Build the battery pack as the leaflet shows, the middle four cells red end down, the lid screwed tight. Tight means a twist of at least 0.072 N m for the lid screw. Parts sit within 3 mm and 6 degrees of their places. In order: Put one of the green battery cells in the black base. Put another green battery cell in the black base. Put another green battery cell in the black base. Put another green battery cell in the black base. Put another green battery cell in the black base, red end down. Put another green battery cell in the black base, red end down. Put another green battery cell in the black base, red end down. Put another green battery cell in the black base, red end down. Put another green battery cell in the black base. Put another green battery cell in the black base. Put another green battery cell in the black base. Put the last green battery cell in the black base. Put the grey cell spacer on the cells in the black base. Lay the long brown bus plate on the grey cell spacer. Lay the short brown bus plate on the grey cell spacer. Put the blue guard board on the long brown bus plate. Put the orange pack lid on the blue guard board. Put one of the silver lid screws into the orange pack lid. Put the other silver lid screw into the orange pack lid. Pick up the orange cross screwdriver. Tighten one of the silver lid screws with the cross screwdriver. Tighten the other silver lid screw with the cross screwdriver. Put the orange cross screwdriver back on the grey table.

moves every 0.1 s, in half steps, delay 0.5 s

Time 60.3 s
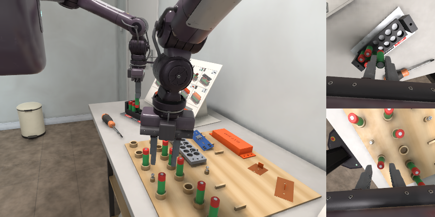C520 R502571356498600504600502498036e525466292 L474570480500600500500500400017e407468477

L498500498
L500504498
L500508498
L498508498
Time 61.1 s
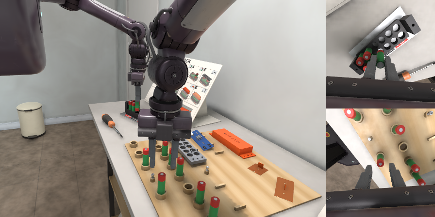C520 R502571355500600500600500498036e526465295 L474572480500600500500500400017e408469477

L500508498
L498508498
L498510498
L498510498
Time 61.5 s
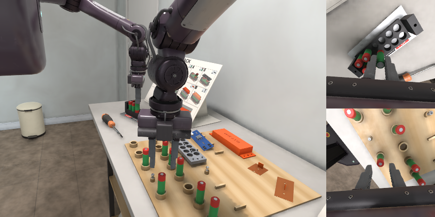C520 R502571355500600500600500498036e526465295 L474575480500600500500500400017e408470477

L500508498
L500508498
hold
L498500498
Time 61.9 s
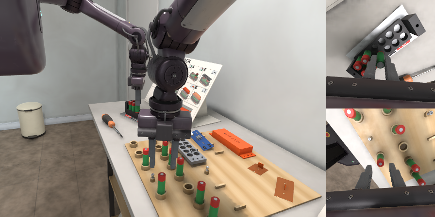C520 R502571355500600500600500498036e526465295 L474577480500600500500500400017e409471477

hold
hold
R498512498 L498498498500498500510
R496524496 L498498498500498500506
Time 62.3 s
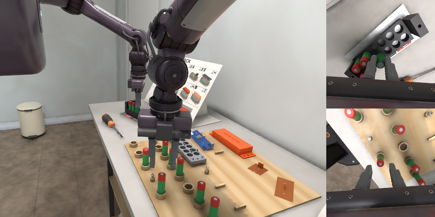C520 R502571355500600500600500498036e526465295 L474580480500600500500500400017e410472476

R498532496
R498532498
R498530498
R498524496500500500500
R500514496
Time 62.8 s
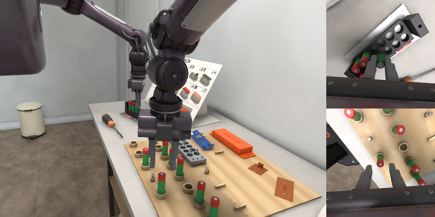C520 R502572355500600500600500498036e526466295 L474580480500600500501500400017e410473476

hold
hold
R498498498500500500464
hold
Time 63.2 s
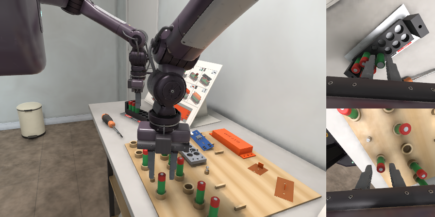C520 R502579355500600500600500498036e526470297 L474580480500600500501500400023e410473476

hold
hold
hold
hold
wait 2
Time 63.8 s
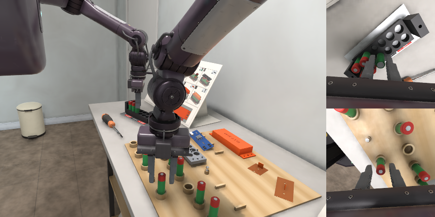C520 R502581355500600500600500498036e526472297 L474580480500600500501500400023e410473476

R498478500 L498476498
R498452500 L500452496500500500507
R498422498e495456487 L506430484494500495500
R498402500502500500500e493444475 L509422469485500490500
R500406516513500507500e487456454 L519430450466500480500
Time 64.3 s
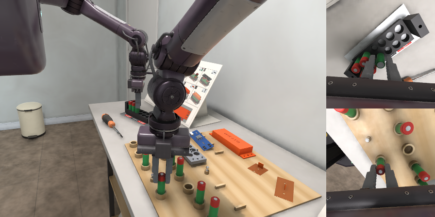C520 R502581355500600500600500498017e526471297 L474580480500600500501500400023e410473476

R502426536526500517500 L527444432451500471500
R502450555540500526500 L534448421443500464500
R501470564551500533500 L537446417441502464500
R505478569557500534500 L537442417439502464500
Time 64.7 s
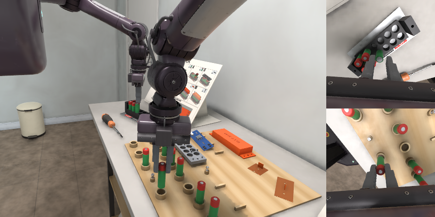C520 R502571355500600500600500498017e526466295 L475571479501600498501498400024e407469477

R507478571561500534500 L537440417439500464500
R507476571561500534500e484538464 L532438421441500464500e474524497
R507474571559500534500 L530438425441500464500e480528496
R507472569559500534500 L530444429441500464500
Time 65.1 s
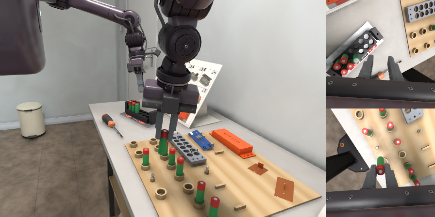C520 R502555363489598519599511499017e522461281 L480557465520592466498466406030e395469478

R509472567559502536500 L527454436445500468500
R509474565559502536500 L524468442462500478500
R509472565559502534500 L524480446481498488500
R508472559557502534500 L528492447493498493500
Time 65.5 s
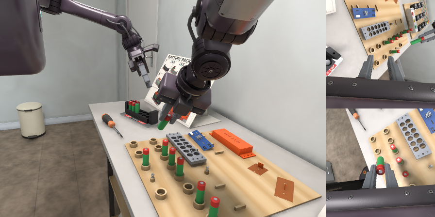C520 R504550378466575557593535510017e517470268 L488544448540560431483431430030e388474478

R507474553553500532500 L528502445
R506480539540500524500 L525508450
R503486526526502517500 L522506460
R499492512515502510500 L510502477
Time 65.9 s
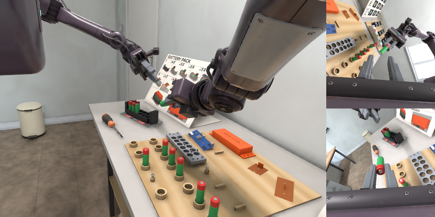C520 R506543394452533581582549529017e518481271 L494534434549522415466415459030e386483477

R496498502 L501500490500500500500
hold
hold
L507500489
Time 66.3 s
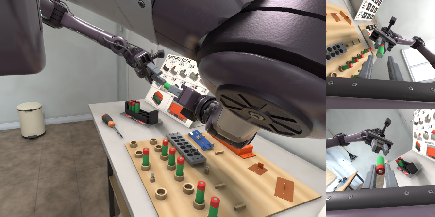C520 R509538405449490586571551548017e517499281 L500534423550518415464415462030e391486476

L516500478
L521500472
L519500474
L510500483
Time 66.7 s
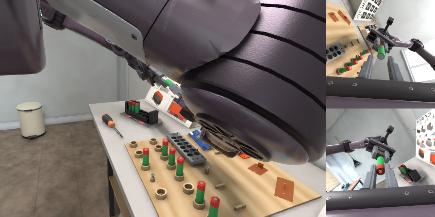C520 R509537407451483585569551551017e516504283 L502535420550517415464415462030e392488476

hold
hold
L496498498500500500470
hold
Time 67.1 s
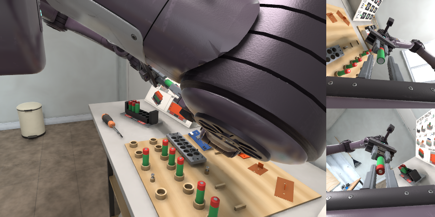C520 R509537407451483585569551551017e516504284 L505535416550517415464415462030e396489476

L498500498
hold
hold
hold
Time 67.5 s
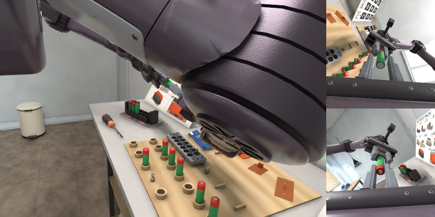C520 R509537407451483585569551551017e516504284 L506535414550517415464415462030e397490476

hold
hold
R498498500500500500519
hold
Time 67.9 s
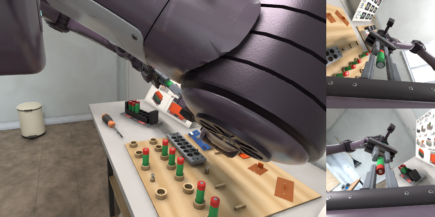C520 R509537407451483585569551551017e516504284 L506535414550517415464415462018e397490476

hold
L498498498
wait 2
R503500486 L491496509
R515504469 L481492530
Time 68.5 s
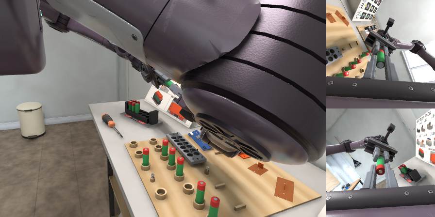C520 R509537407451483585569551551018e516504284 L506535414550517415464415462017e397490476

R521514452492500495500e502480478 L468496553508500505500
R522524440479502490500e508452465 L458506578523500514500e475452507
R522532440464504482500 L456520592538500522500
R516540441450506477500 L460534598553500532500
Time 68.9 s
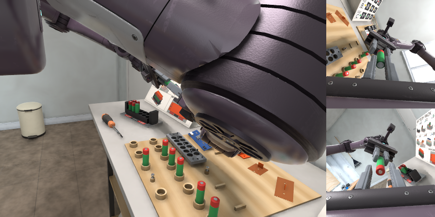C520 R509537407450483585569551551036e516504284 L506535414549517415464415462017e397490476

R512544439442506474500 L459544602561502536500
R513546437438506474500 L457542606562502539500
R513548437436506473500 L457542606562500539500
R513546435437506471500 L454540610564500539500
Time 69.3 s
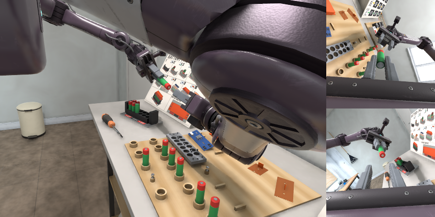C520 R514541396451495587572553544036e516498277 L499536428548531418471417452017e391484477

R513544431439506472500e506460503 L454538612564500539500e557458494
R513542431439506472500e510462515 L454534610564500539500
R513540431438506474500e517470532 L460534596557500534500
R513540429436506473500e525474547 L470538573545502527500
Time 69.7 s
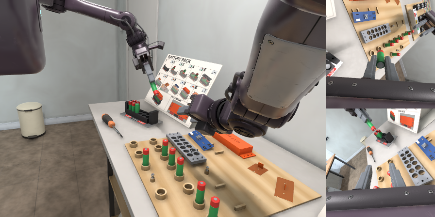C520 R517551383459541581584552516036e515481267 L491545451535573441489441420017e393472478

R515536431438506474500e531470566 L481546546530502517500
R515532433442506474500 L490556523513500507500
R512524445450504477500 L495560508
R506518458464504482500 L496556502
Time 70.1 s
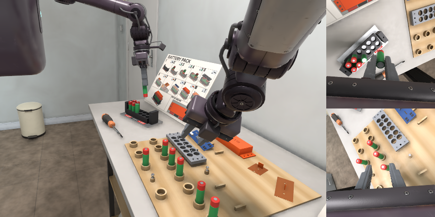C520 R520561368475580554593535491036e515472265 L482554475511598482500482402017e402464477

R504508476479502490500 L498536500
R501504490490500497500
hold
R496500500
